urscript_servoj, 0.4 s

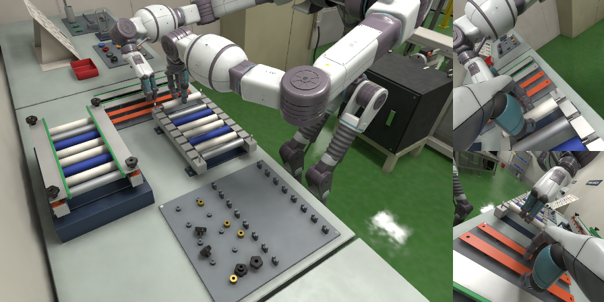R joints 71 54 -47 84 103 -81 -72, 706 -347 52, 1 4 -100, 0 100 4, 32, tips 22 32 153, 33 84 154, 9 85 154. L joints 98 15 -83 93 83 -68 -14, 629 -190 94, -1 18 -98, -1 98 18, 18, tips 21 -39 153, 34 -77 154, 8 -77 154. Torso joints 484. Base. Camera 1034 774 723, -40 -64 -66, -85 53 0
servoj([1.2355, 0.9508, -0.8129, 1.4603, 1.8052, -1.4165, -1.2632]) # right
rq_move(187) # right
set_thumb([0.022, 0.032, 0.153]) # right
set_index([0.033, 0.084, 0.154]) # right
set_middle([0.009, 0.085, 0.154]) # right
servoj([1.7071, 0.2694, -1.4536, 1.6289, 1.4404, -1.1822, -0.2447]) # left
rq_move(217) # left
set_thumb([0.021, -0.039, 0.153]) # left
set_index([0.034, -0.077, 0.154]) # left
set_middle([0.008, -0.077, 0.154]) # left
set_torso([0.484])
set_base([0.000, 0.000, 0.0000])

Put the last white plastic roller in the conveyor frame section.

rq_move(185) # right
servoj([1.6970, 0.2718, -1.4563, 1.6279, 1.4303, -1.1721, -0.2493]) # left
rq_move(249) # left
set_thumb([0.024, -0.063, 0.145]) # left
set_index([0.032, -0.065, 0.150]) # left
set_middle([0.008, -0.065, 0.149]) # left
set_base([0.000, 0.000, -0.0001])
